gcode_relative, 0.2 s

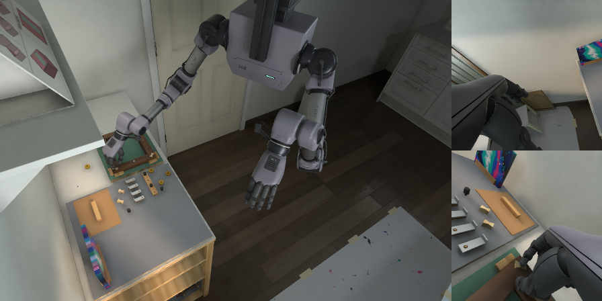R 468 -494 58, 7 -2 -100, 99 -15 7, 8, tips 15 30 124, 22 63 126, 5 43 74, -11 40 66, -27 37 59. L 520 209 436, 0 0 -100, -100 0 0, 96, tips 15 12 123, 26 -105 124, 5 -106 125, -16 -106 122, -40 -102 103. Base. Camera 1032 306 1142, -63 -26 -73, -46 88 8

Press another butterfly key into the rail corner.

T1 G91 G1 X-1.3 Y-0.6 Z-5.7 A0.0 B0.0 C0.0 S8.2
